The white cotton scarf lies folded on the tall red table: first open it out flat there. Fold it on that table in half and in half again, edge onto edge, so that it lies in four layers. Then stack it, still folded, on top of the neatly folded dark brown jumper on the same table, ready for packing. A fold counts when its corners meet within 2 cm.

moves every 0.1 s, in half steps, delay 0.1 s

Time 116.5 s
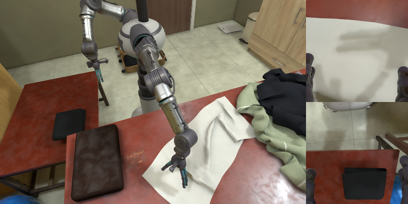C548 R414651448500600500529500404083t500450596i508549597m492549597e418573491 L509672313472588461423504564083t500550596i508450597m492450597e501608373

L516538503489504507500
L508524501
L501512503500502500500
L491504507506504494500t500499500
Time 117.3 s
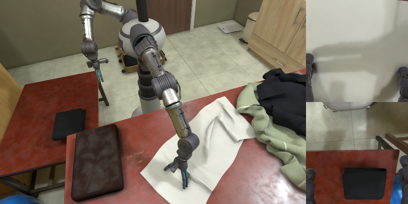C548 R414651448500600500529500404083t500450596i508549597m492549597e418573491 L507679317474591469429504571083t500550596i508450597m492449596e501608373

L461504526526512473500m500503501
L463504527526512473500m500503501
L463504527526512475500m500503501
L463504527523512476500
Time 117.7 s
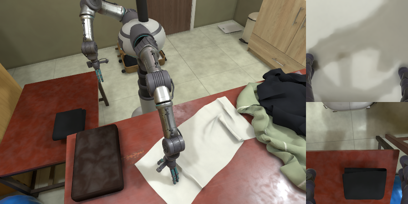C548 R414651448500600500529500404083t500450596i508549597m492549597e418573491 L499679322489599489436502577083t500550596i508450597m492450596e495605372

L461504531518512479500m500504502
L460506535511514487500
L459506538506516496500
L460504541503516499500i500502500m500505502
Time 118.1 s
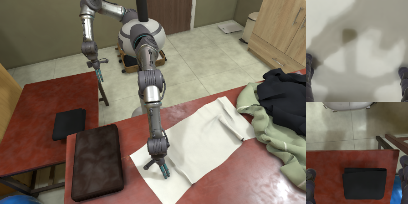C548 R414651448500600500529500404083t500450596i508549597m492549597e418573491 L491679329500600500444500583083t500550595i508449596m492449596e488600372

L462504542500516500500t500500501i500503501
L462504542500516500500i500504501m500506503
L464504542500516500500m500506502
L464506540500516500500m500506502
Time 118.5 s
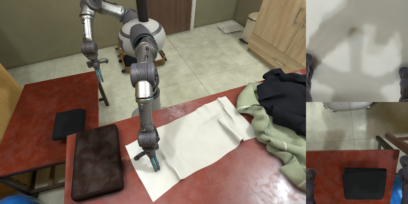C548 R414651448500600500529500404083t500450596i508549597m492549597e418573491 L484679336500600500453500589083t500551596i508450596m492449596e484594372

L466506541503516499500t500498501m500506502
L469506540503514499500m500506502
L471506539500514500500t500497501i500502501
L471506539500514500500
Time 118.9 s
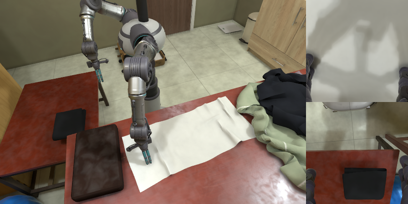C548 R414651448500600500529500404083t500450596i508549597m492549597e418573491 L476679345500600500465500594083t500551596i508451596m492450596e479588374

L471506539500512500500
L471506539501512498500
L474506537501512498500
L485506524
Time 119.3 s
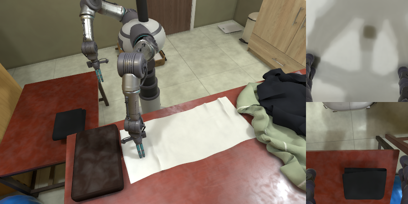C548 R414651448500600500529500404083t500450596i508549597m492549597e418573491 L470679352500600500475500597083t500550596i508451597m492451597e474585376

L496506511500502500500
hold
hold
L499472502t500498500i500503501m500505501
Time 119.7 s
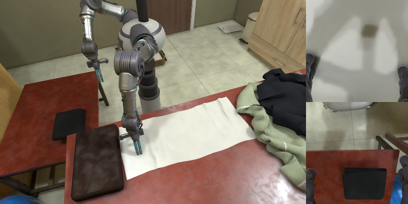C548 R414651448500600500529500404083t500450596i508549597m492549597e418573491 L469679354500600500477500597083t500550596i508451597m492451597e474585376

L499442504500498500500t500495500i500506500m500506500
L492440512500490500500t500492500i500508500m500506500
L482458521501482498500t500491499i500510499m500508499
L474480527501476498500t500490499i500510499m500509499
